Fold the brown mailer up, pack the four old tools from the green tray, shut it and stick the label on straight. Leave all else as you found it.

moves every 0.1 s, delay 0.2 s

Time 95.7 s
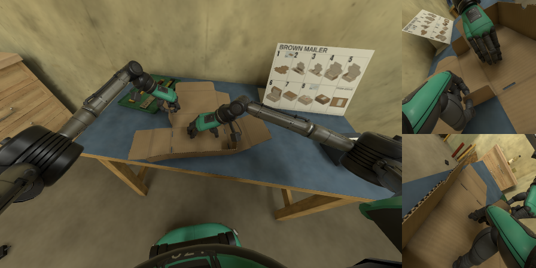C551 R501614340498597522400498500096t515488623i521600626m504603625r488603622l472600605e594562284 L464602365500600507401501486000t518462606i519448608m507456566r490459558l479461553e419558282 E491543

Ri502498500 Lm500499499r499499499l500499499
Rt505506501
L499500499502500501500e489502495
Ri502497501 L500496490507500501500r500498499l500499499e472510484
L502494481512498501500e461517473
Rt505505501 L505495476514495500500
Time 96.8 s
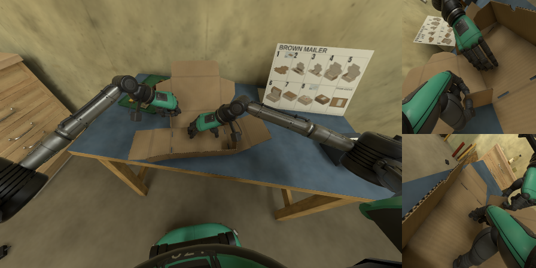C551 R502615340498598522400498500096t515490623i522603625m504603625r488603622l472600605e593562284 L466599354498595531403505478000t518462606i519448608m507455563r490457556l478458550e400567267 E491543

L506519477513495498500t504482488i505520483
L504519481511498499500
L502515490
L501509499501500500500
hold
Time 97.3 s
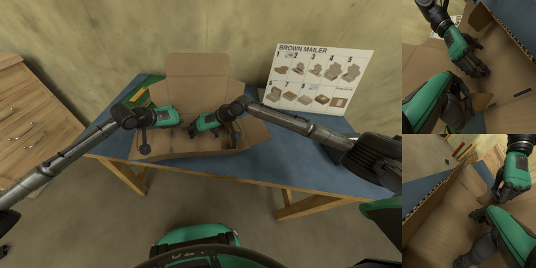C551 R502615340499597522400498500096t514490623i521602625m504603625r488603622l472600605e594562284 L469602344496585552406514469000t516462605i519448608m507455563r490457556l478458550e392574252 E491543

hold
hold
L501509503
L501512503
L500514503
L499515503
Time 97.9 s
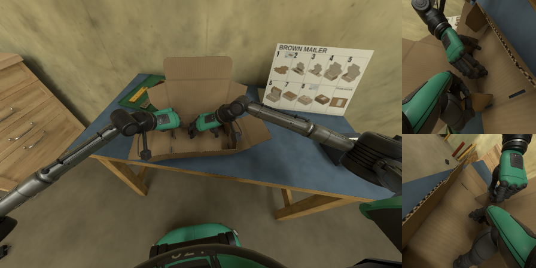C551 R502615340499597522400498500096t514490623i521602625m504603625r488603622l472600605e594562284 L469603343496584553406515469000t516462605i519448608m507455563r490457556l478458550e392574251 E491543

L499516504t504482491
R502523500i502495501 L499517504t504481489i505520484
L499518504
Rt505505501
L499518504
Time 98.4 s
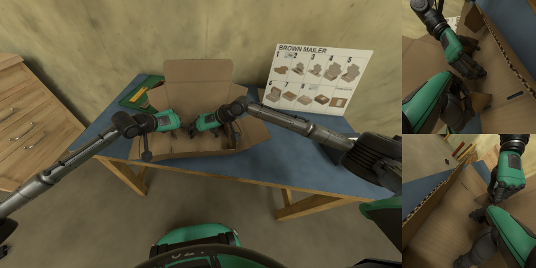C551 R502615341499597523400498500096t514490623i521603625m504603625r488603622l472600605e593562285 L470604343497584554406516469000t516462604i519448608m507455563r490457556l478458550e392575251 E491543

hold
Ri503494502
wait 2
R501497501t503506502i501495501m500499500r500496500l500499501
R503489498t502511503m500497501r500493500l500497502 L498519504
R507473498497499501500t501515503i501492502m500495501
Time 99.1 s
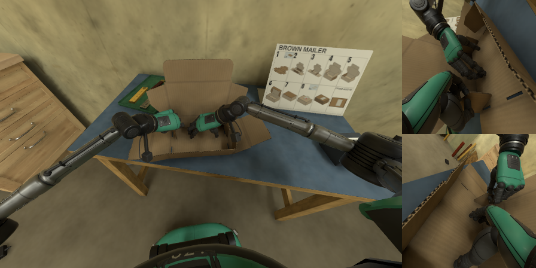C551 R502615341499597523400499500096t513491623i520603625m504603625r488603622l472600605e593562284 L470605343497584554406516469000t515461603i519447608m507455563r490457556l478458550e392575251 E491543

R515463498495499503500i500497501 Lt505483493
R524452501492498505500t499496499i500501499m500499500l500498501
R534453503489498506500t499497498i500497499m500495500r500494500l500495502 L498517503
R545462505490497508500t500502498i500493499m500489500r500490500
R554474506492498510500t500507499i500490500m500489500r500496500l500496502 L498518503
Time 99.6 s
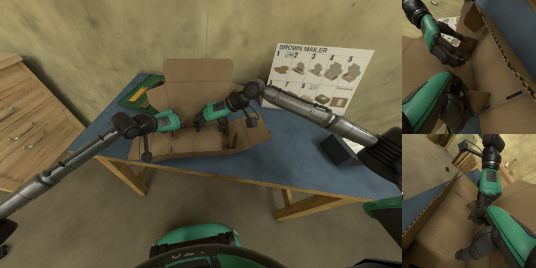C551 R509598338494599514400494499080t515502626i521596626m504598626r488596622l473595607e599556282 L470605342497584554406516470000t515461601i519446608m507455563r490457556l478458550e392575250 E491543

R562486507494498511500t500502500i500499500m500500499r500498500e526485473
R568493507495498511500t499500500i500500499m500499500r500498500l500497501e524485472
R570497508495498512500i500502500l500499500e519487475
R570500507495498512500t500506500i500497500m500496500
R566505507496498511500t500501500m500498500
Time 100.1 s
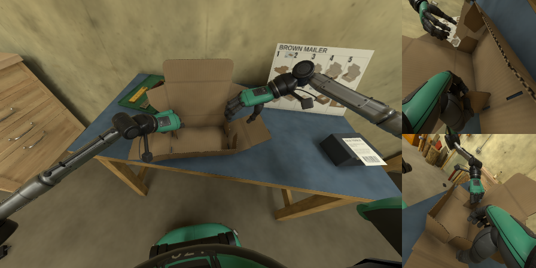C551 R538587339477597503403477497068t515506625i521589625m504589625r488588622l473588610e611549271 L470605342497584554406517470000t515461601i519446608m507455563r490457556l478458550e392575250 E491543

R561511507497498511500t501502500i500498500
R552521506498499510500t501507500i500496500m500497500 L498519503
R544529505498500509500t501500500i500500499m500499500
R539535504498500509500t500498500i500499500
R534535504499500508500i500501500
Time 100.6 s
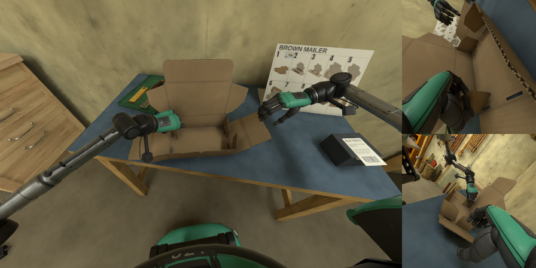C551 R567591340459591499409459496058t515512625i521585626m504585626r488587622l474585610e614548265 L470605343497584554406517470000t515461601i519446608m507455563r490457556l478458550e392575250 E491543

R522525503499500505500
R508512503
hold
hold
L497518502
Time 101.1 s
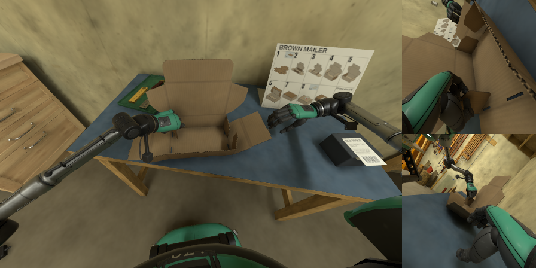C551 R578602340450587498414450496062t515508625i521586625m504586625r488587622l474585610e610554268 L470605343497584554406517470000t515461601i519446608m507455563r490457556l478458550e392575250 E491543

hold
L497519502
R500503504
R500503505
hold
hold
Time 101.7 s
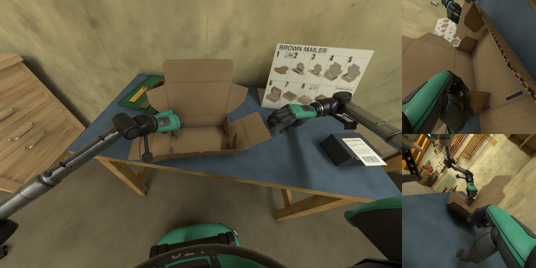C551 R579602341450587498413450496062t515508625i521586625m504586625r488587622l474585610e610554268 L470605343497584554406517470000t515461601i519446608m507455563r490457556l478458550e392575250 E491543

hold
R487505502
R475507501e503499497
R470499500
R473486501
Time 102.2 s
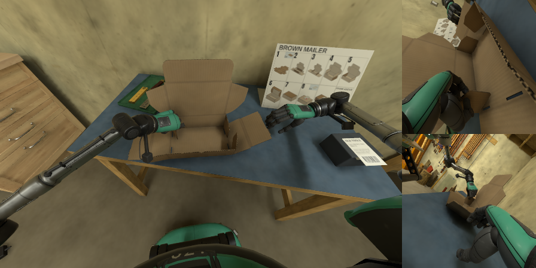C551 R576603341450587498413450496062t515508625i521586625m504586625r488587622l474585610e610555269 L470605342497584554406517470000t515460601i519446608m507455563r490457556l478458550e392575250 E491543

R475478501
R475477500m500501500
R473478500
R471481500
R469484500
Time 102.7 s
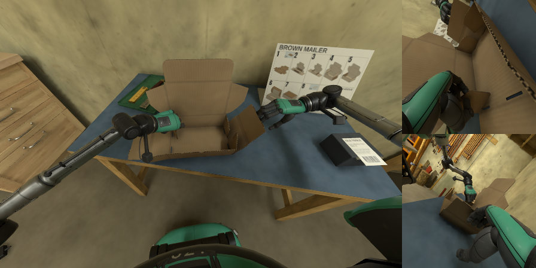C551 R562595340451587498413451496062t515508625i521586625m504585625r488587622l474585610e612552266 L470605342497584554406517470000t515460601i519446608m507455563r490457556l478458550e392575250 E491543

R468487500
R467490499500499500500
R462495499m499507500e497501505
R459499498m499509500
R457504498m499511500
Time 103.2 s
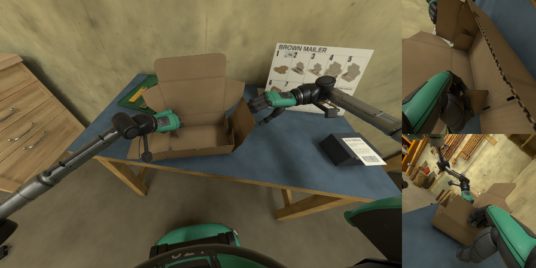C551 R548587339450586499414450496059t515508625i521586625m505579625r488585622l474585610e612550265 L469605343497584555406516469000t516461602i519447608m507455563r490457556l478458550e391575250 E491543

R456509498m499512500r499503500
R459513499499499498500t500499500i500501500m499510500r500502500l499505499 Lt503480489
R466519500499499500500m499509500r500501500 L505520497
R472523501499499501500m499507499l499503499 L506519497
R478526503500500499500r500499500l499502499
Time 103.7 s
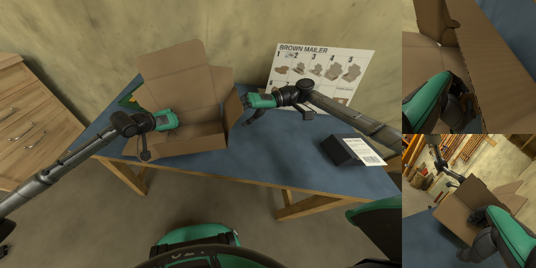C551 R531589338447585498415447496063t515508625i521586625m504586626r487587622l473586610e610553268 L468605343496584554406516469000t517465606i519449608m507455560r490457556l478458550e391575250 E491543

R478527504503500494500t500502500i500499500m499503501r500498500l500501500 L506517498t503477486m500500503
R479524502506500485500t500503500i500499500m499501501r500499500l500500499 L506516498
R481519500508500478500t500510500i500495500m499499501e500489508 L507515497
R485512499506500481500t500501500i500502500m499506501 L508515496
R488508499i500504500m499512501 L508515496
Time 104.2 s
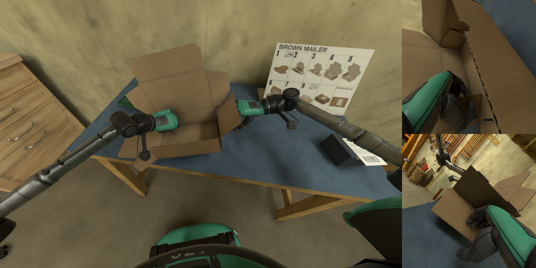C551 R525597338451587505413451493053t515509625i521581625m505575624r488583621l473586610e607558269 L467606344495585553406514468000t521468609i519451608m506454560r490457556l478458550e391575249 E491543

Rm499516502r499507500 Lt499474482i504516485
Ri500505500m499518502r499508500 L508515497
Ri500506500m498521502r499509500 L508516497
Rm498522502r499510499
Ri500506500m498524501r499510499
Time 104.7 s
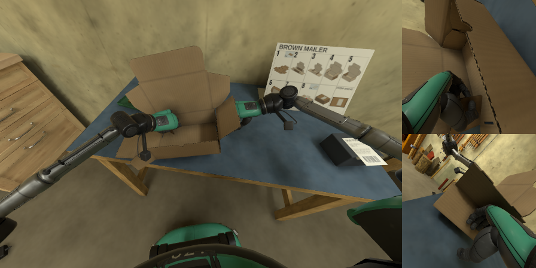C551 R525599339460591509409460493052t515510625i521581625m504573624r488580622l473586609e609555269 L467606344494585553406514468000t521468609i520452608m506454560r490457556l478458550e391575250 E491543

R488504500499498496500i500507500m498526501r499510499
R490504500m498527501r499511499
R494503501i501506500m498527500
R499503501m499528500r499509499
R502503502m499527499
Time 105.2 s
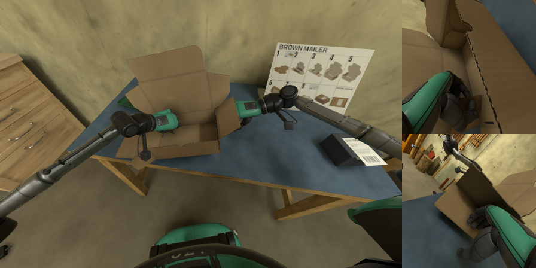C551 R526599338461592509408461493056t515510625i520584625m504578625r487584622l473586609e609555270 L467606344494585553406514468000t521468609i519452608m506454560r490457556l478458550e391575250 E491543

R505502502m499525499r500504500
R507500502i500497500m499523498r500500501
R511499503499499499500i500499500m500506499r501494501 L507516497
R515499504498499501500t500510499i499494500m501493499r501493500
R520498506497499503500t501521497i499490500m500487499r501493500l500498500
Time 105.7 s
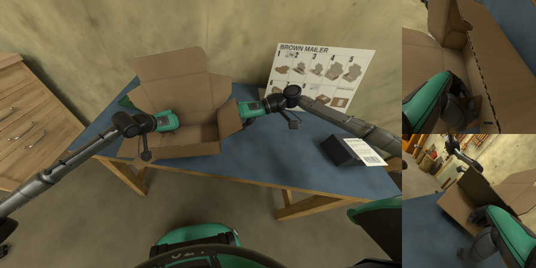C551 R530599338462592508407463492066t515510625i521587625m503594626r487591621l473586609e610554269 L468606343494585553406514468000t521468609i520452608m506454560r490457556l478458550e392575250 E491543

R523498506496499503500t502532493i499483499m500487498r500496500 L505515499
R527499506495499503500t500491500i500502500m500499500r500499500l499500500 L504515500
R530500506495499503500m500504501
R533502506496498503500t499480503i501507500m500504501r500499500l500499500 L501514501
R535502507496498503500t499490501i501505500m500506500r500502500l500503500 L500513501
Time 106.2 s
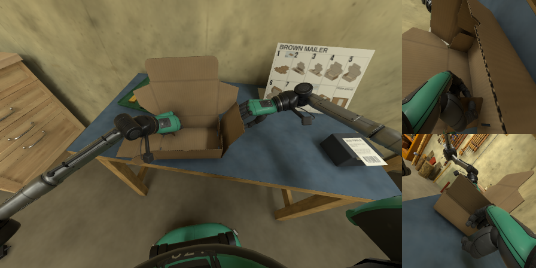C551 R541598340458591502409458493038t516525623i520578625m504580625r488583621l472585609e610553268 L469608342494585553406513468001t520468610i520452608m507453561r490457556l478458550e392576250 E491543

R535502506496499503500i500503500l500503500e499498503 L501513500t501472481i504518483
R536502505497499502500t500496500i500503500m499505500r500503500l501501500 L501514499
R536502505498500501500m500502500l500501500
R535502505m500499500l500501500
R535502504
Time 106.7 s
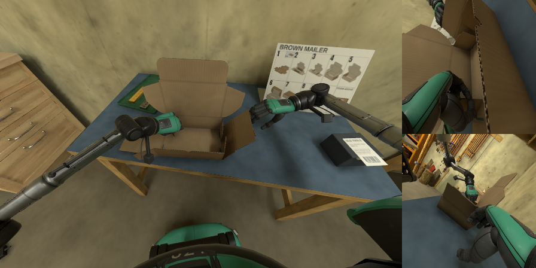C551 R558598341454588496412453494063t515508624i521585625m504587625r488586621l473587609e610553268 L469609343495584554406514469000t519466608i520453607m506454561r490457556l478458550e393576249 E491543

R536502504
R528502503
R515502503
hold
hold
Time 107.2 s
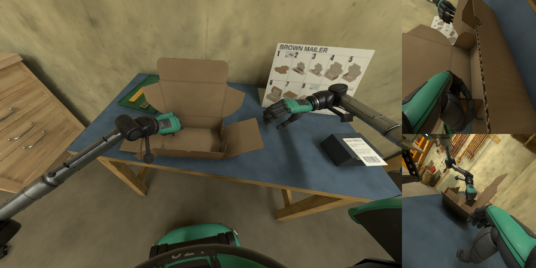C551 R574598342453588496412453494063t515508624i521585625m504586625r488586621l472588609e610553270 L469609343495584553406514469000t519466609i520453607m506454561r490457556l478458550e392576249 E491543

R499501501
L501515500
hold
hold
hold
hold
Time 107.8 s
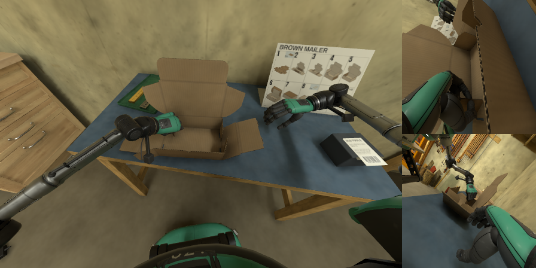C551 R574598342454588496412453494063t515508624i521585625m504586625r488586621l472588609e609553270 L469609343495584553406514469000t519466609i520453607m506454561r490457556l478458550e393576250 E491543

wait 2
R500500501
Re499505499
R500501502e496512499
Re493517499
R500502502e493517499
Re492517499
Re491518500
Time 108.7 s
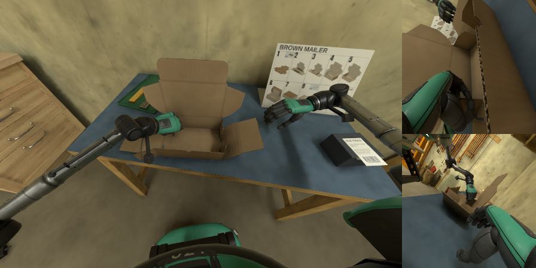C551 R574598342453588496412453494063t515508624i521586625m504586625r488586621l472588609e608557269 L469609343495585553406514469000t519466609i520453607m506454561r490457556l478458550e393576250 E491543

R500501502e489518501
Re488518501
R501501502e487517502
R500501500500501500500e488517500
R491489492500507502500e503515477
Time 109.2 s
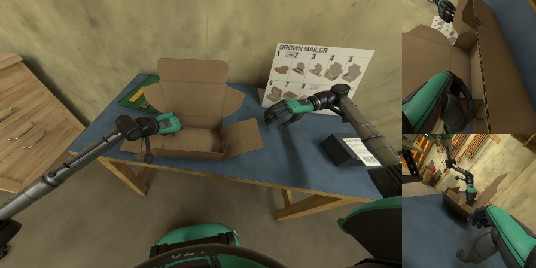C551 R574598342453588496412453494063t515508624i521586625m504586625r488586621l472588609e603566269 L469609343495584553406514469000t519466609i520453607m506453561r490457556l478458550e393576250 E491543

R479475480501514505500e518513453
R469465472501518507500e518516439
R462461470501521509500e507521437
R454464475501523510500
R445473485501521509500
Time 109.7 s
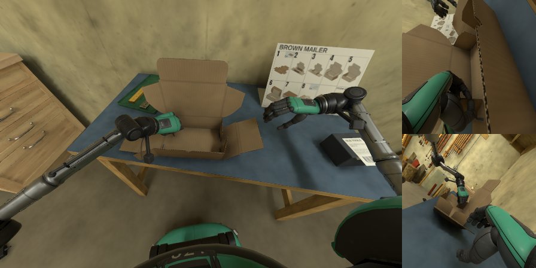C551 R565588335448585507416447510063t515508624i521586625m504586625r488586621l472588609e606573255 L469609343495584553406514469000t519466609i520453608m506453561r490457556l478458550e392576250 E491543

R436482497502517509500
R430490507503515509500
R427494511504515508500
R425495512504516508500
R425495512504516508500
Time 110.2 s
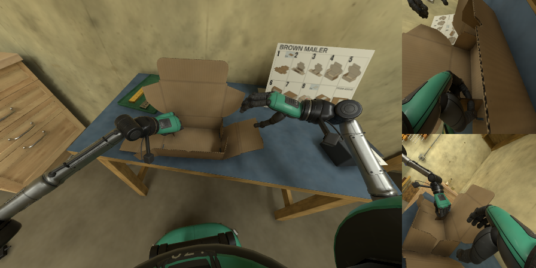C551 R535576331442576529431435532063t515508624i521586625m504586625r488586621l472588609e601584237 L469609343495585553406514469000t519467609i520453608m506453561r490457556l478458550e393576250 E491543

R426495512504516509500e467523512
R434495516505514508500e451530514
R452495525504510506500
R472497535502506503500
R489500544499502500500
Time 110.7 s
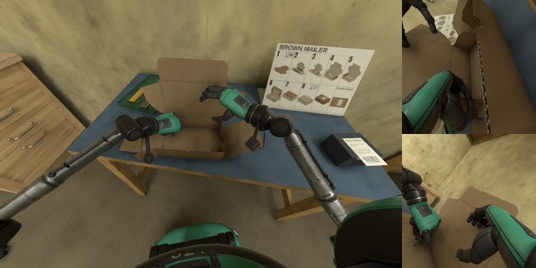C551 R501573338443566549449425542063t515508624i521586625m504586625r488586621l472588609e587594242 L469609343495584553406514468000t519467609i520453608m506453561r490457556l478458550e393576250 E491543

R498503549497500497500
R502508551494500494500
R503513549493500493500
R503520546493500493500e489487534
R503521538495500494500r499502500
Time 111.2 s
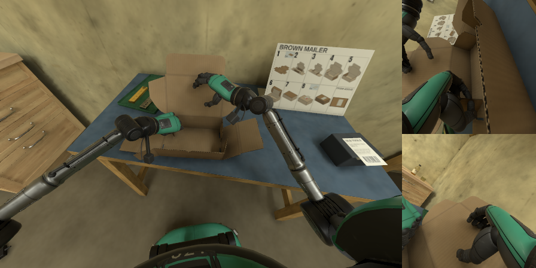C551 R498574360447571547448429547063t515508624i521586625m504586625r488585621l473588609e577594260 L469609343495584553406514469000t519467609i520453608m506453561r490457556l478458550e393576250 E491543

R501514523
R500504503
R499491478502501502500t496499500
R499483460503500503500t496499500
R501480452503499503500t497498500
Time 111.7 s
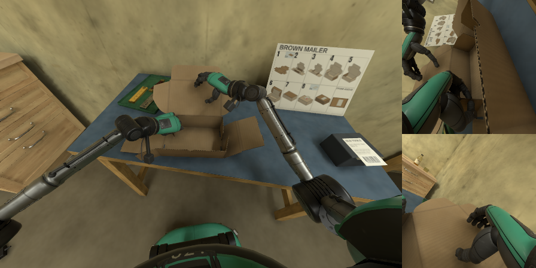C551 R499579370452576543443435551061t517509624i521586625m504586625r487587621l473588609e574589270 L469609343495584553406514469000t519467609i520453608m506453561r490457556l478458550e393576250 E491543

R511485456502497502500t500499500r500499500
R532496463500491499500t501500500e538492472
R550505470497485496500e548481475
R560509474496482494500e545478477
R561510475496482494500
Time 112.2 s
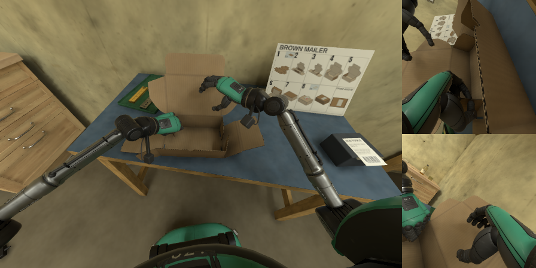C551 R507573348448574542441433545063t515508624i521586625m504586625r487586621l473588609e584591256 L469609343495584553406514469000t519467609i520453608m506453561r490457556l478458550e393576250 E491543

R561511474497482494500
R560511475496482494500
R560513477496482493500
R558517480496484494500
R551522485497487495500
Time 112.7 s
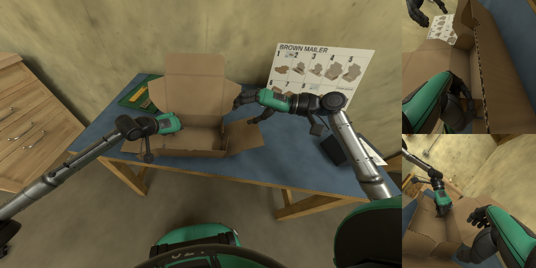C551 R537578334446581522424442529063t515508624i521586625m504586625r487586621l472588609e600583245 L469609343495584553406514469000t519467609i520453608m506453561r490457556l478458550e393576250 E491543

R544526491498489497500
R539530496499491497500
R537533498499492498500
R535535499499492498500e508489506
R530530500499493498500
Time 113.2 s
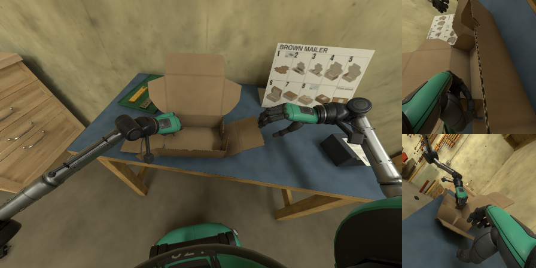C551 R561591327449585510416448515063t515508624i521586625m504586625r487586621l472588609e604580242 L469609343495584553406514469000t519467609i520453608m506453561r490457556l478458550e393576250 E491543

R518518501
hold
hold
hold
R490506508500498502500
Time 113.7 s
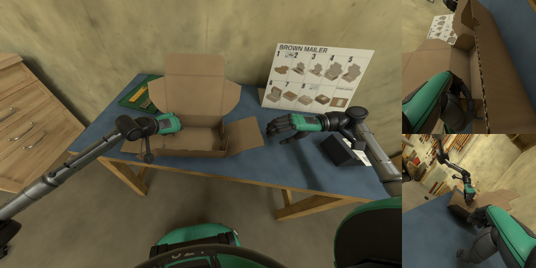C551 R571601326450586506414450509063t515508624i521586625m504586625r487586621l472588609e606577244 L469609343495584553406514469000t519467609i520453608m506453561r490457556l478458550e393576250 E491543

R480511513500497505500
R475508514500497505500
R476499510500498503500
R477487506
R477480504
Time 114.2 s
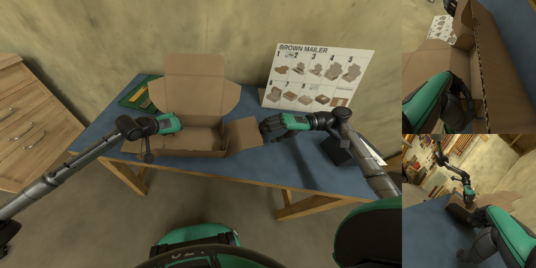C551 R563603330445584504417445506062t515508624i521586625m504585625r487586621l472588609e603579248 L469609343495584553406514469000t519467609i520453608m506453561r490457556l478458550e393576249 E491543

R478476503500500499500
R477477503500500498500m500501500
R475480503499500498500
R472483503499500498500
R470486503500500498500
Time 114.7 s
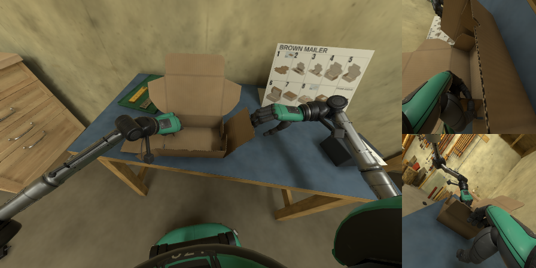C551 R552592331447584504416446505062t515508624i521586625m504585625r487586621l472588609e602579250 L469609343495584553406514469000t519467609i520453608m506453561r490457556l478458550e393576250 E491543

R469489502500500498500
R468493503e497500507
R467497503500501499500m500502500e496501508
R467501503
R467505503500500499500
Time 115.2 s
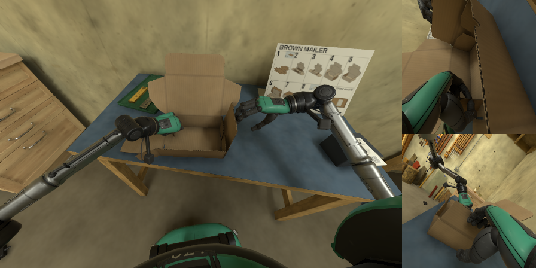C551 R537586332449586503414449506063t515508624i521586625m504586625r487586621l472588609e601579254 L469609343495584553406514469000t519467609i520453608m506453561r490457556l478458550e393576250 E491543

R468508503
R471510503
R481508503m500500501
Ri500502500
R498502502
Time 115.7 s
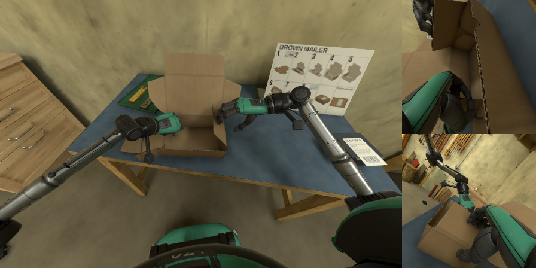C551 R521589332450587504413450505062t515508624i521584625m504587625r487586621l472588609e596582258 L469609343495584553406514469000t519467609i520453608m506453561r490457556l478458550e393576250 E491543

hold
Rm499501500
R497508503499500502500t500499500i500502500m499502499r500501500l500501500
R492518506500500506500m500503499
R489523507501501503500t500501500i500500501m500501500r500499500l500499500
R490521506504501495500t500501500r500499500
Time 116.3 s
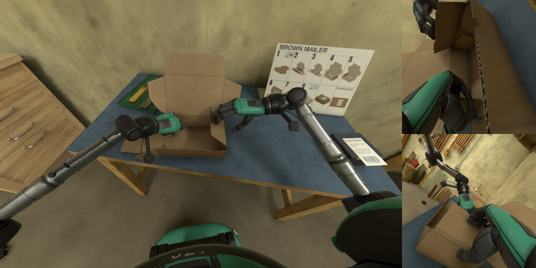C551 R520590332449586504414449505063t515508624i521586625m504586625r487586621l472589609e595583259 L469609343495584553406514469000t519467609i520453608m506453561r490457556l478458550e393576250 E491543

R492516504507501486500i500499500m500500501r500497500l500497500
R493513502509502481500t501510500i500494500m500497500
R495512501512503479500t501521498i499489499m500495499r500496500l500497500
R497512501515504479500t502533493i499481498m500490498r500496500l500497500
R498510501513503484500t502532491i499480497m500490498r500495500l500495500
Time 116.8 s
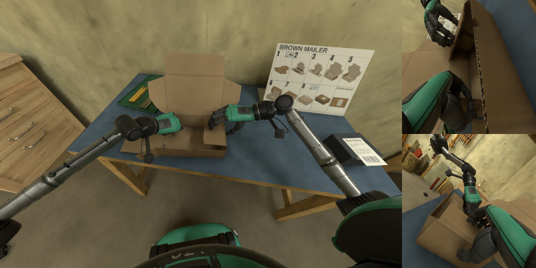C551 R516598334459591512409459503061t515510624i521586625m504587625r487584621l473586609e594584259 L469609343495584553406514469000t519467609i520453608m506453561r490457556l478458550e393576250 E491543

R498507502507502491500t501521495i500485498m500495500l500497500
Rt500514498i500487499m500496501r500493500l500493500
Rt500507499i500491499m500499501
Rt499504500i500493500m500500501
Rt499502500i500495500m500502501
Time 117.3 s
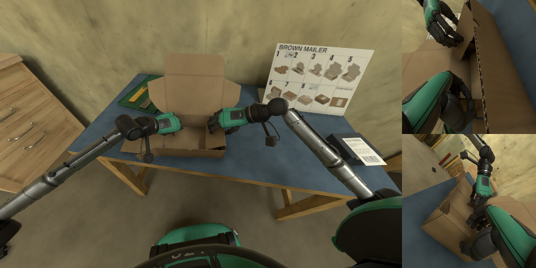C551 R517601334481594529402479501039t516523623i521579625m504576624r487578621l473580609e597581259 L469609343495585553406514469000t519467609i520453608m506453561r490457556l478458550e392576250 E491543

R499505503501500499500t499501500i500497500m500502500 L501515500
R500509502507502495500t500501500i500499500m500500499
R501514502514504490500t499499500i501500500m500497500r500499500l500499500
R502517501519505488500i501500500m500496501
R505519501521505489500t500505500i500496500m500500501r500501500l500501500
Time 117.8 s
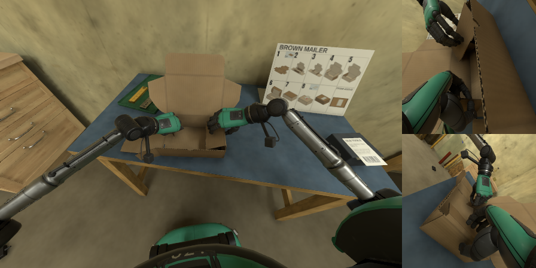C551 R516601334483593533402481502043t516520624i521579625m504577625r487574621l473576609e598581258 L469609343495585553406514469000t519467609i520453608m506453561r490457556l478458550e393576250 E491543

R508522502521504491500t500507499i500494500r500501500
R510525504520504492500m501498500
R510525507515504493500
R510525509509503493500
R510523510503503493500
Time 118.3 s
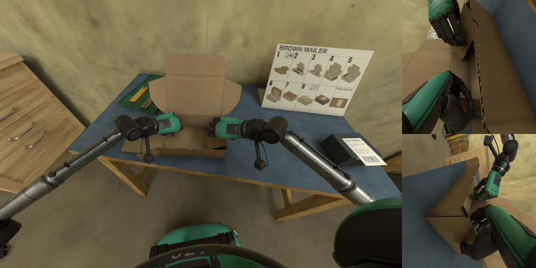C551 R517604335496576565400492503046t515523624i519588625m503581625r487574621l473576609e602581248 L469609343495584553406515469000t519466609i520453608m506454561r490457556l478458550e393576250 E491543

R510522510
hold
hold
R514527512 L503513502
R517533514 L503511503
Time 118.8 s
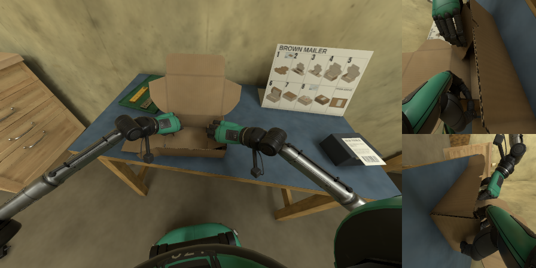C551 R517604335497567574400492504047t515524623i518590624m503583625r487574621l473576609e603582244 L469609344495584553406515469000t518466609i520453608m506454561r490457556l478458550e393576251 E491543

R517533514 L503509505
R515530512496503493500 L503508506
L503507506
R509524506
L500507504
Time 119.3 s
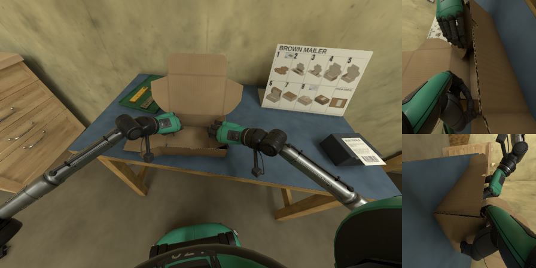C551 R520607337497566575400491504053t514522624i515593624m501587626r487574621l473576609e604580243 L469609344496585553406515469000t518466609i520453608m506454561r490457556l478458550e393576251 E491543

hold
hold
R509518507487500496500
R508512507479497499500
R508507506474496501500e501490528
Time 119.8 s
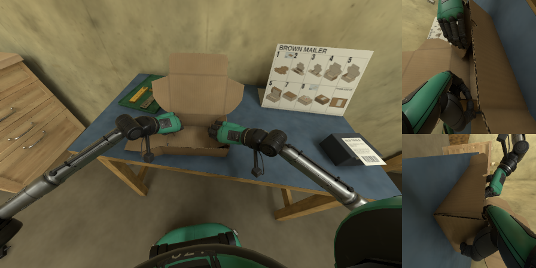C551 R520607337497566575400491504053t514522624i515593624m501587626r487574621l473576609e604581243 L470609344496585553406515469000t518466609i520453608m507454561r490457556l478458550e393576251 E491543

R507502505474496502500
R505498503475495503500 L500505505
R503495502478495504500 L499503506
R502496501485496503500t500507499i502489500m501492499 L499500506
R501498500i501491500 L499499504
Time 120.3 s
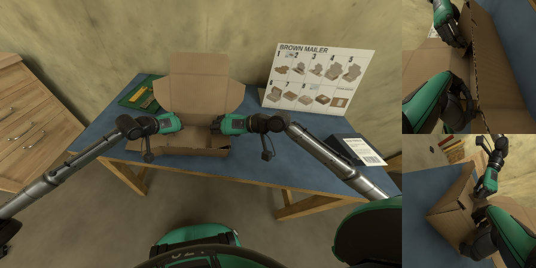C551 R521606337487587547401484501051t516520624i519589625m503584626r487574621l473576609e604576253 L470609343496585553406515469000t517465609i520452608m507454561r490457556l478458550e393576250 E491543

Rt500507499 L499499502t505474482i505519482
hold
L500501501
hold
Rt501505500i500494500m501496499
